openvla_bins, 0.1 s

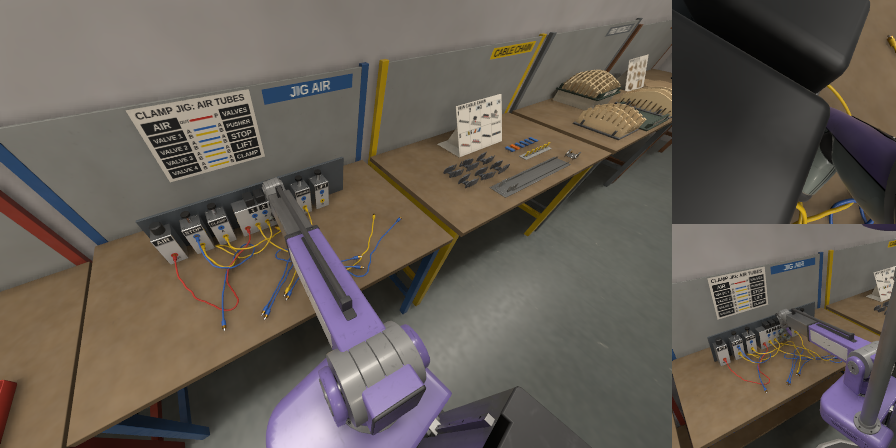R -263 -10 1103, -53 63 56, 77 8 64, 11, tips 17 26 104, 18 69 105, 6 36 87, -8 32 78, -19 32 70. Base. Camera 838, 0 -68 -73

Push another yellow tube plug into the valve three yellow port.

129 124 123 128 128 128 29 128 128 128 128 128 128 128 128 128 128 128 128 128 128 128 128 128 128
